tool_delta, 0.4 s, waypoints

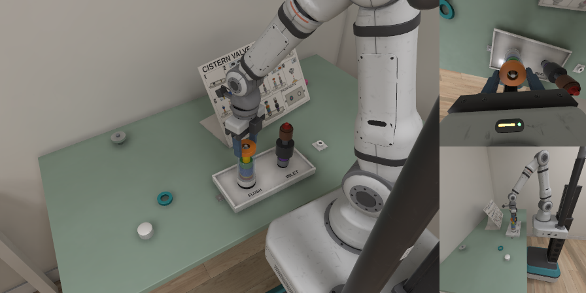R 30 650 653, 0 100 0, 67 0 75, 57. Base. Camera 1627, -5 70 71, 100 7 0

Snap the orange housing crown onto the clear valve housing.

R500500506500500500490 B500500500
